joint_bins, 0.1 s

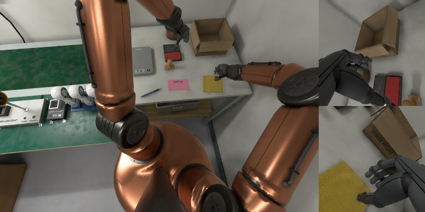R joints -12 67 1 83 -31 1 -1, 580 58 863, 0 2 -100, 77 64 1, 29, tips 10 19 105, 20 60 105, 3 60 106, -11 60 102. L joints 6 24 -12 113 -21 3 -2, 512 294 1015, 0 0 -100, -100 0 0, 81, tips 13 10 103, 18 -89 104, 3 -89 105, -11 -90 102. Torso joints 165. Camera 24 35 1528, 28 23 -93, 63 -77 0

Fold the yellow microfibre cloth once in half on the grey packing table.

128 128 128 128 128 128 128 92 128 128 128 128 128 128 128 128 127 128 128 128 128 128 128 128 128 128 128 255 128 128 128 128 128 128 128 128 128 128 128 128 128
